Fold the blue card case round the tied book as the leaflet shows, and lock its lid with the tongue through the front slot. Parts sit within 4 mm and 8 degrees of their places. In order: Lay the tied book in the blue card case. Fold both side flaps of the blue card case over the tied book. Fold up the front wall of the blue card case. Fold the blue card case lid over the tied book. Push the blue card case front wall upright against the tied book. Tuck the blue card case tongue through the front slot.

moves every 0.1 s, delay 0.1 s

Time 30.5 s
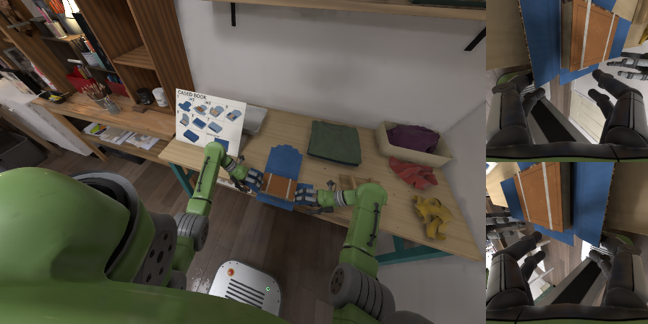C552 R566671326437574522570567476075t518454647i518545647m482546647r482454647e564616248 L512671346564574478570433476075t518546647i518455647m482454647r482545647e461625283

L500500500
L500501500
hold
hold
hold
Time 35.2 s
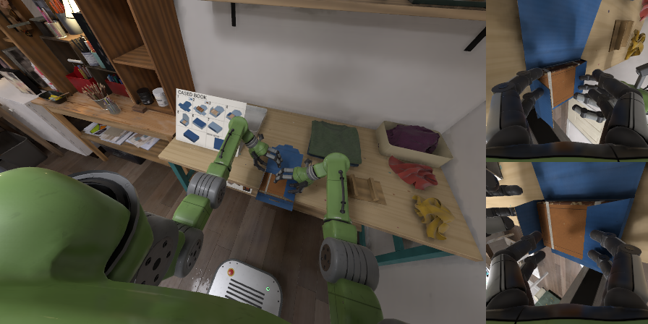C552 R548667348448583518579555473074t518454647i518544646m482544647r482454647e561612262 L535660370563575478570433475076t518546647i518454647m482451647r482545647e473612310

Ri500507500m500509500 L512501495
Ri500507500m500509500 L513504495m500506500
Ri500507500m500509500 L513507495m500508501
Rm500509500 L512510495m500509501
L510512495m500509501
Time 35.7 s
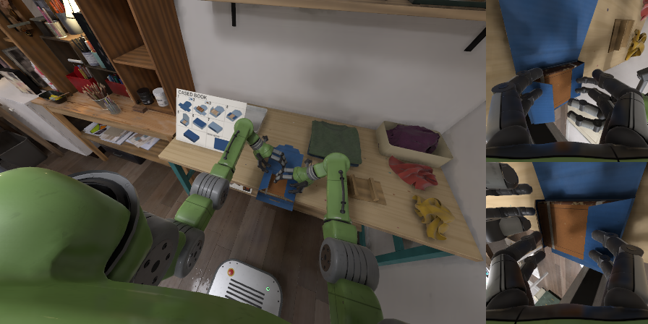C552 R548667348448583518579555473076t518454647i518546646m482545646r482454647e561612262 L541662368563575478571434475076t518546647i518454647m482453646r482545647e476613309

Rm500509500 L507511496m500507500
L504508498m500503500
Ri500507501
Rm500510500 L500502499m500498501
Lm500496501
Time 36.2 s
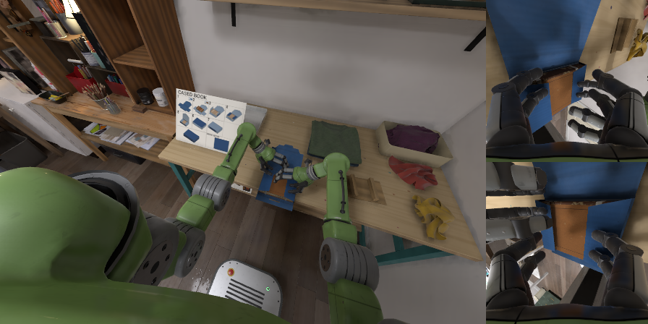C552 R548667348448583518579555473076t518454647i518546646m482545646r482454647e561612262 L543666367563575478570433475076t518546647i518454647m482460646r482545647e476614309

Lm500495501
Lm500494500
Lm500493500
Rm500510500 Lm500493500
Lm500493500
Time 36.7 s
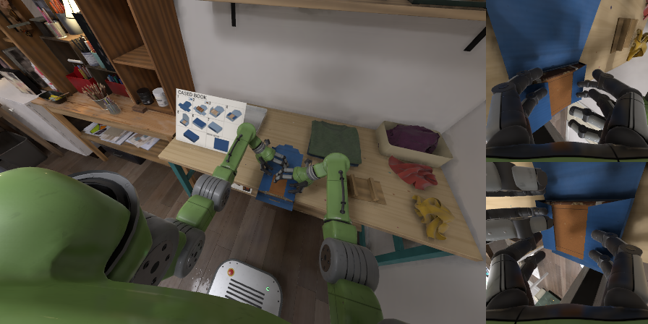C552 R548667348448583519579555473075t518454647i518546647m482545647r482454647e561612262 L543666367563574478570433475076t518546647i518454647m482457647r482545647e476614309

Lm500493500
Lm500493500
Rm500511500 Lm500493500
Ri500508500 Lm500493499
hold
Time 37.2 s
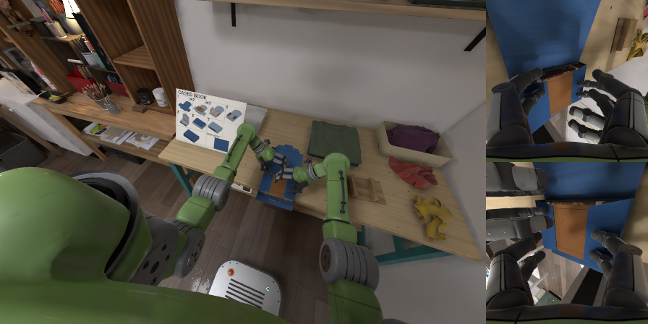C552 R548667348448583519579555473076t518454647i518546647m482546647r482454647e561612262 L543666367563574478570433475076t518546647i518454647m482454647r482545647e476614309

hold
hold
Lm500495500
hold
R500505498500500500500t500497500i500511500m500514500r500497500
R498504498501500496500t500496500i500513500m500516499r500496500
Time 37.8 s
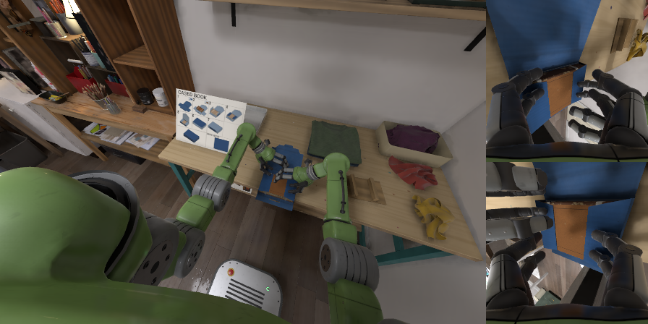C552 R548667348448583519579555473076t518454647i518546647m482546647r482454647e561612262 L543666367563574478570433475076t518546647i518454647m482453646r482545647e476614309

R497503497503500492500i500513499m500517499
R496503497504501490500i500513499 Lm500496501
R496503497504501489500t500498500i500512498m500518498r500498500
R495503497504501489500t500496500i500511498m500520497r500496500
R495503498504501489500i500504499m500520497r500496500 Lm500496500
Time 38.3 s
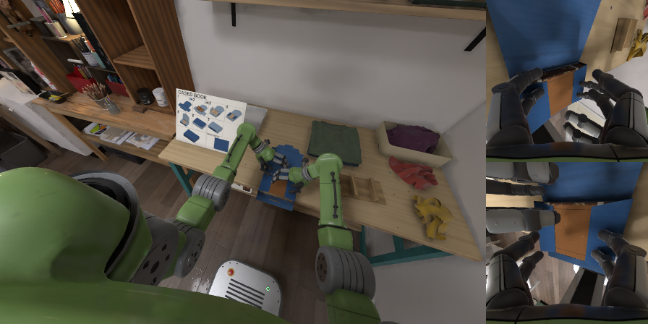C552 R546667348462590524587543474094t518449647i518560646m482551647r482450647e556614257 L543666367563575478570433475076t518546647i518454647m482453647r482545647e476614309

R496503498505502488500i500495501
R496503498505502488500t500497500i500494501m500516497r500497500
R496504498505502489500t500495500i500497501m500514497r500495500
R496504499504502490500m500510498
R496504500504502489500m500505499 Lm500496500
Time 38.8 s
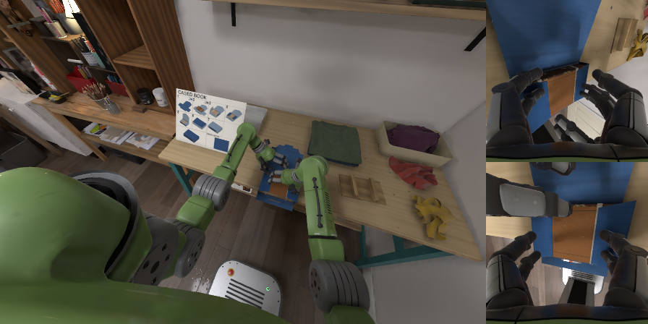C552 R544667348483593532593526474099t518443647i518558646m482569644r482444647e552616251 L543666367563575478570433476076t518546647i518454647m482454647r482545647e476614309

R496503500504503489500m500500501
R496503499505503490500m500495501
R497504499505503491500m500492502
R498504499504503491500m500490502
R498504500504503491500m500490502 Lm500497500
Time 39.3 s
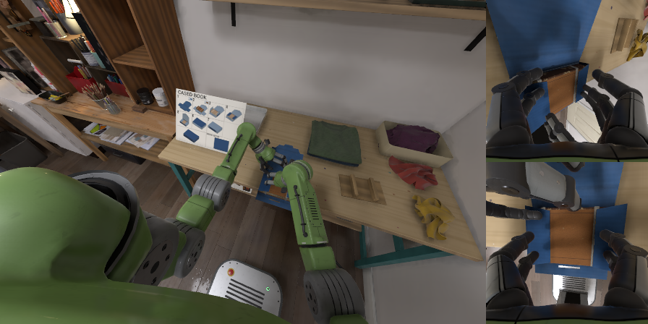C552 R543669348502592539595510471101t518442647i518558646m482568645r482442647e549618247 L543666367563575478571433475076t518546647i518454647m482453647r482545647e476614309

R498505500505503491500m500490502
R499506500505503492500m500491501
R499504499503502495500m500492501 Lm500497499
hold
Rm500495501
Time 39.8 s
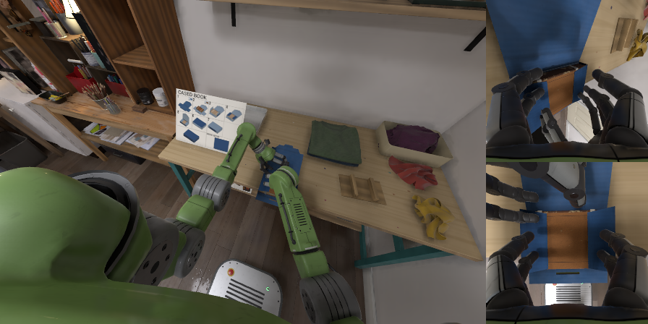C552 R543670349516588544594500467101t518442647i518558646m482558646r482442647e548620245 L543666367563575478570433475076t518546647i518454647m482453646r482545647e476614309

hold
Rm500497501 L499499500
L491494503500500499500m500498501
Rm500498501 L480488507499500498500
R500502499 L468490509499500497500m500501501
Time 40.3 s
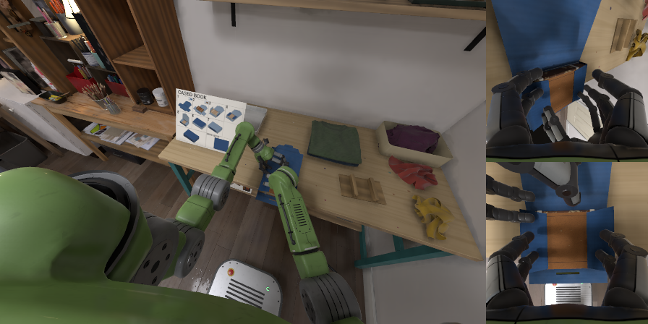C552 R543670349516588544594500467101t518442647i518558646m482557647r482442647e547620245 L539663369564574478570432476076t518546647i518454647m482451647r482545647e474613310

R500502500499500500500 L459496510m500503500
R501502501493500502500m500499501 L456500508499501498500
R501503502487500505500 L458499505499501498500
R501504502484500506500 L463502495
R502504502484500506500m500499500e500490534 L470504484
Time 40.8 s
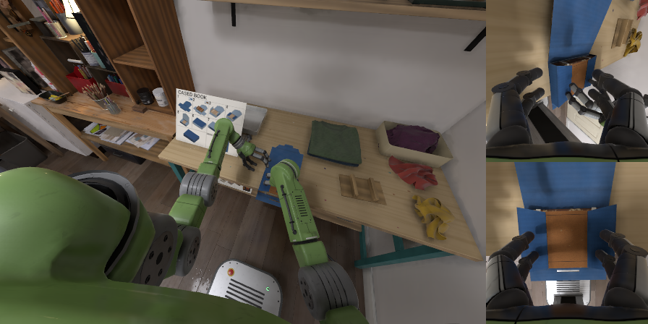C552 R543671349511595530594500467101t518442647i518558646m482557647r482442647e547616254 L518663371567571477567429476076t518546647i518454647m482454647r482545647e465613309

R502504501484500506500m500499500e501489535 L477506470
R502504500485500506500 L483507461
R501503499490500504500m500500499 L485508456
R501503498r500501500 L487509455
R500504498m500501500 L490510457
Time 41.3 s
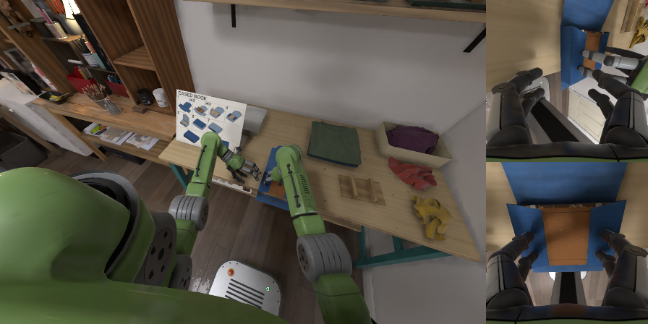C552 R543674350504599510594500467101t518442647i518558646m482557646r482441646e548612266 L507668352566571477567430476076t518546647i518454647m482454647r482545647e460619289

R500504498 L494513459
L504520465
L515524470
L523522476
L529516480
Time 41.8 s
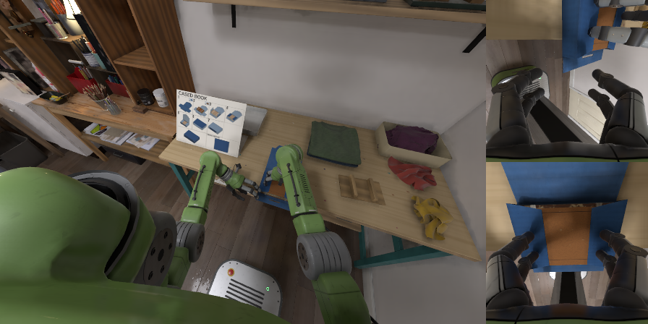C552 R543674350504599510594500467101t518442647i518558646m482558646r482442646e548612267 L511678335566571476567430476076t518546647i518454647m482454647r482545647e460623274

L533508483500500499500
Rm500501501 L532500485
L521489490
Rr500501501 L508480495
L502478501
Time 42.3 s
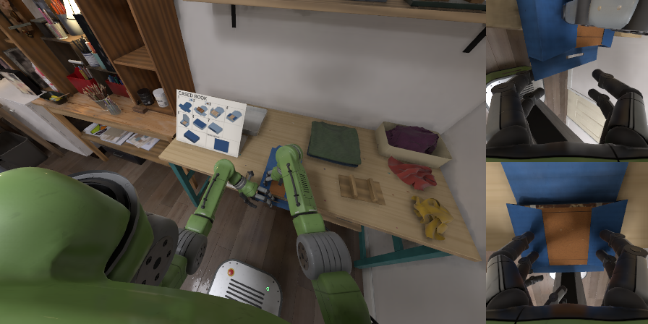C552 R543674350504599510594500467101t518442647i518558646m482558647r482442646e548612267 L523677329566571476567429476079t518546647i518451647m482454647r482545647e461624270

L503481505
Rr500501501 L504485509i500506500
L505489511i500507500
L504493510i500508500
Rm500500499 L503497507i500508500
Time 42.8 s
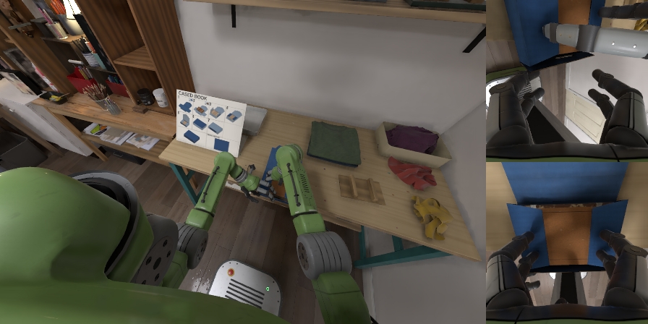C552 R543673350504599510594500466101t518442647i518558646m482558647r482442647e548612267 L525670334567570476566429477078t518546647i518452646m482454647r482545647e462621275

hold
Rr500501500 L500500499i500505500
L497501490
L494503482
Rm500499501 L495503485
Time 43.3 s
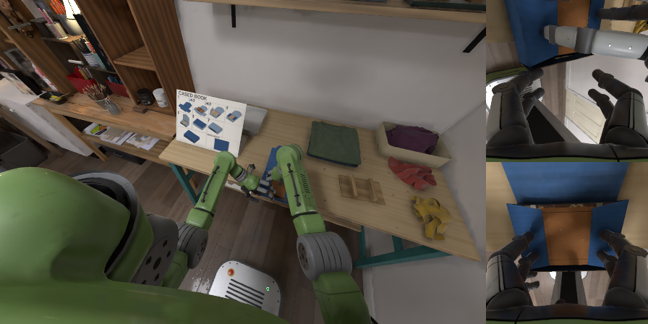C552 R543674350503599510594500467101t518442647i518558646m482559646r482442646e548612267 L524670331567571476567429477073t518546647i518457646m482454647r482545647e461621271

Li500501500
L500501498i500498500
hold
Rm500499501r500502501 Li500497500
L499500500t500501500i500495500m500499500r500502500
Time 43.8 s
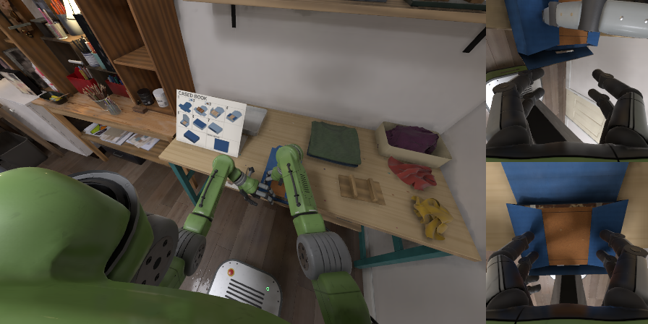C552 R543674350503599510594500466101t518442647i518558646m482558646r482442646e548612267 L523671329567571476566429476073t518546647i518457646m482454647r482545647e461621270

L485497507t500502500i500494500m500498500
L468494517t500501500m500499500
L460491524t500506500i500490500m500494500r500506500
L462491528i500493500r500506500
L478491534503500499500i500497500
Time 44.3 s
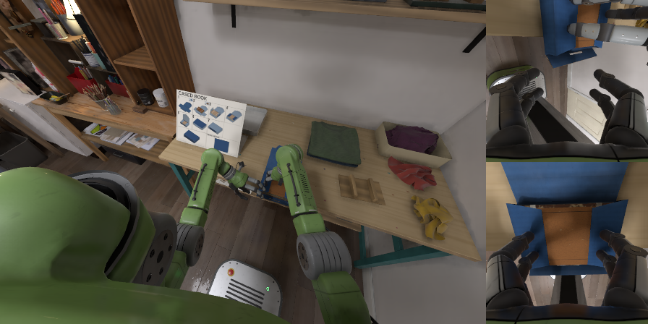C552 R543674350503599510594500466101t518442647i518558646m482558647r482442647e548612267 L509668338567570476566429476089t518552647i518447647m482449647r482551647e460619277

L496491543507500498500
Rm500498500 L509491548510500498500
Rr500502500 L515491551511500497500
R500504496505499498500 L519493551511499497500
R499503495512498496500e499507488 L522496549510499497500e508501535
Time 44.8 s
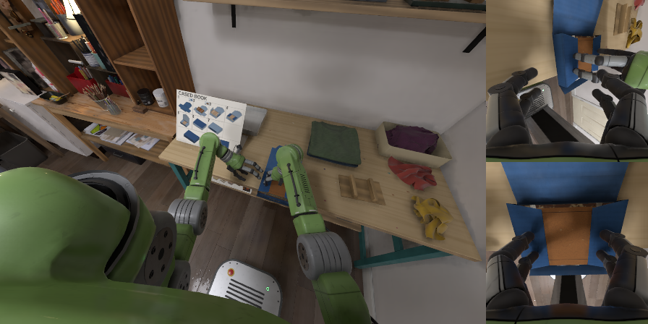C552 R543673350504599512594500467101t518442647i518558646m482559646r482442646e548613265 L512664363571569486562430465090t518553647i518447647m482447647r482553647e461617295

R499503494516497495500m500498501 L527501545510499497500
R499503493518497495500r500502501 L532507542509499497500
R500503493518497495500 L536510541509499498500
R500503494517497496500m500497501 L537512540509498498500
R500504495516497496500m500496501 L538511533508498498500
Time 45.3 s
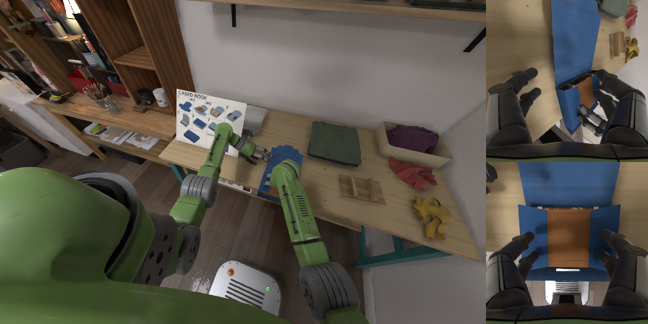C552 R543671349512591541596501471101t518442647i518558646m482559646r482443647e548619247 L529667387574567495558432455090t518553647i518447647m482447647r482553647e468614315

R500504496517497496500 L539510523506499498500
R500504495517496496500 L540507509504499499500
R499503495517496496500m500496502 L540505498
R499503495517497496500 L528503494
R499503496517497496500r500501500 L513500496
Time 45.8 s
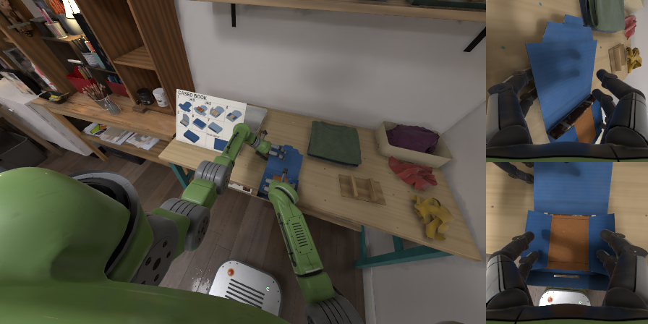C552 R542670347517574566597500475101t518442647i518558646m482558647r482443647e550625231 L547671392575566499557434452090t518553647i518447647m482447647r482553647e477611321

R499503496517496496500 L503500498501499500500
R499502496517496496500 L500499499
R499502497512497497500r500500501 L500486499
Rm500498500 L501469499
Rm500499500r500499500 L502458500498500501500
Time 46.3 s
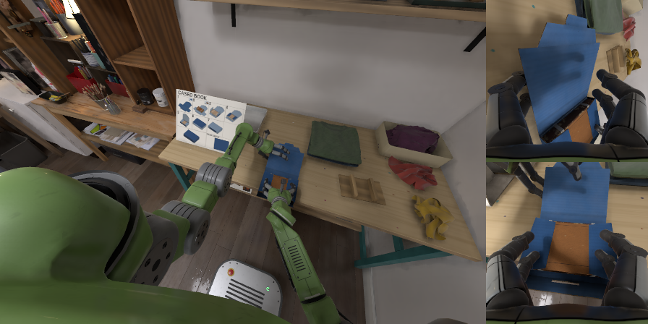C552 R541670346517556581598500480101t518442647i518558646m482556648r482443647e553629222 L548665391575566501558434452090t518553647i518447647m482447647r482553647e477611318

L501457500494500502500
L499457496491500503500
Rm500500499r500498499 L496460489490501504500
R500501499m500501499r500498500 L493465480488501504500e500484499
L490469473487500505500
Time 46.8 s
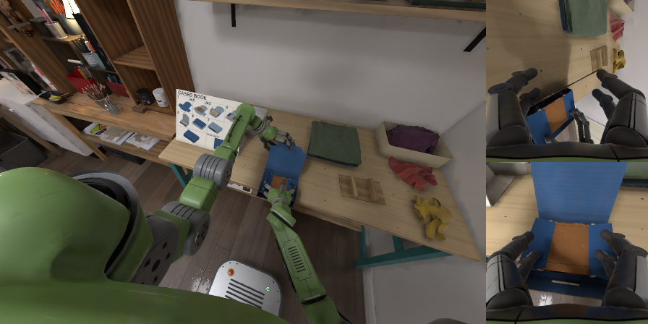C552 R541670346517556581598500480101t518442647i518558646m482556647r482443646e553629222 L547644387572569491562431462090t518553647i518447647m482447646r482553647e477601319

Rr500498500 L488478466487500505500
Rm500501500 L486489461487501504500
Rr500498500 L486498462489501503500
Rm500502500 L487503466492501502500
L489508469
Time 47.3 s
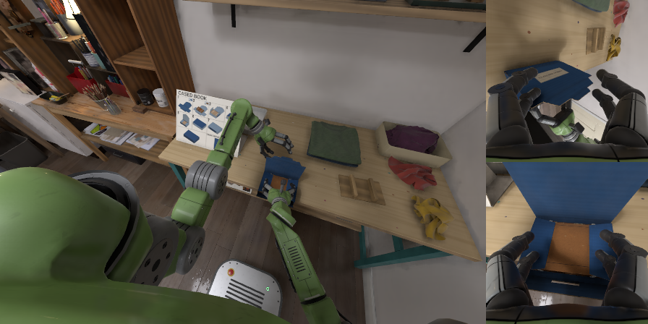C552 R541671347516556581598500480101t518442647i518558646m482557647r482442647e553629222 L540639369567571478566429476090t518553647i518447647m482447647r482553647e474600309

L490513472
L492516476
Rm500502500 L493517480499501501500
L495516484
R500501498 L496516486
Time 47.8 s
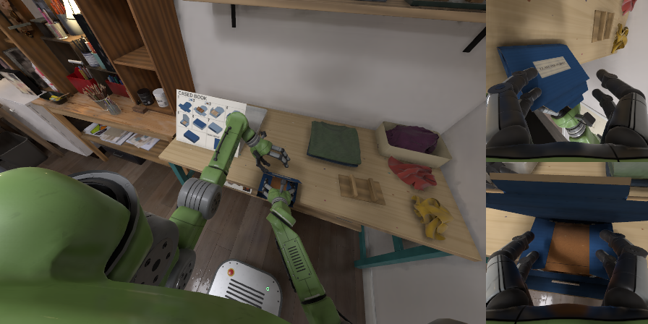C552 R542671347517556581598500480101t518442647i518558646m482558647r482442647e553629222 L536647357566571477567430476090t518553647i518447647m482448647r482553647e470606299

R495499484500499498500 L497513490
R488497467499498497500 L497512493
R482495455499496494500 L498511494
R481493453499495492500 L498512495m500498500
R482491458497494491500m500499500r500501500 L499515495
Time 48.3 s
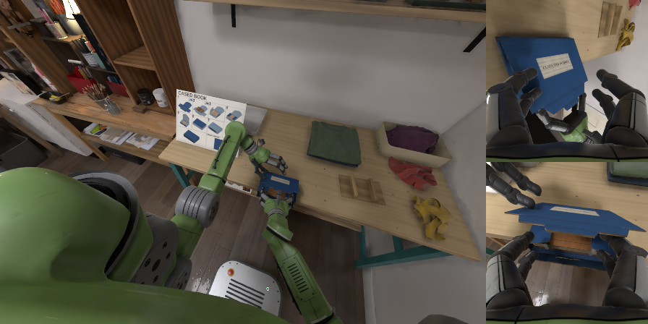C552 R535669330517556581599492485100t518442647i518558646m482559647r482441647e560626211 L535653354566571476567429476090t518553647i518447647m482448647r482553647e469609295

R483491464494493491500 L499518495e499512496
R486492477492492491500 L499518496
R489492489490491490500m500499500 L499518497
R493493498490491491500 L500514499m500497500
R495495502491493493500 L500512499
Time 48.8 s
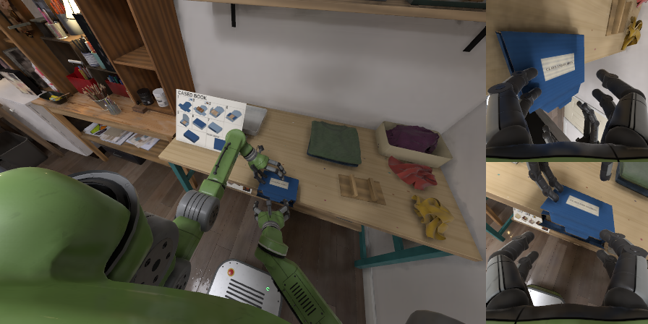C552 R529666320515564575597474502100t518442647i518558646m482558647r482441647e564622210 L535662352566571476567430476090t518553647i518447647m482448647r482553647e469613294

R497496503492494495500 L501506499
R498496503493494496500
R499498502495496497500
L500500499
hold
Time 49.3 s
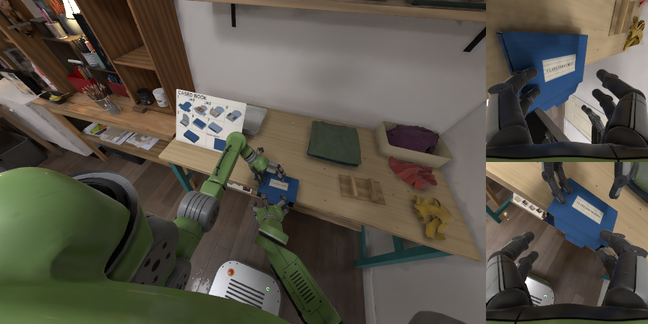C552 R528665321514571569594469513100t518442647i518558646m482558647r482442647e561621213 L535664352566571476567430476090t518553647i518447647m482446647r482553647e469614294

hold
Lm500499500
Rt500495499i500505499m500505499r500495499
Rt500481495i500519496m500519496r500482496
Rt500468488i500533489m500533489r500467489
Rt500467484i500537484m500537484r500463484
Rt500477485i500526485m500526485r500473485
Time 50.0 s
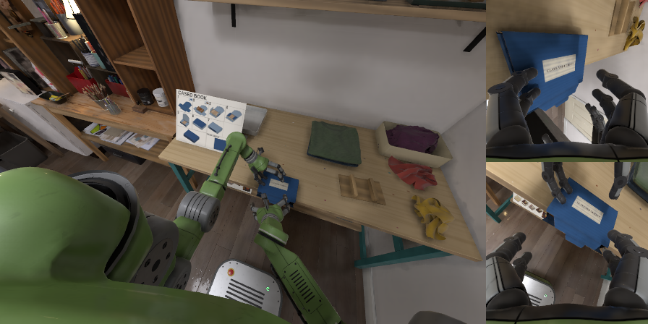C552 R528665321514571569594469512126t518417639i518583641m482583641r482418641e561621213 L535664352566571476567430476090t518553647i518447647m482446647r482553647e469614294

Rt500488491i500513491 Lm500500499
Rt500495496m500505496
hold
hold
R515497500492489497500e493502493 Lm500499500
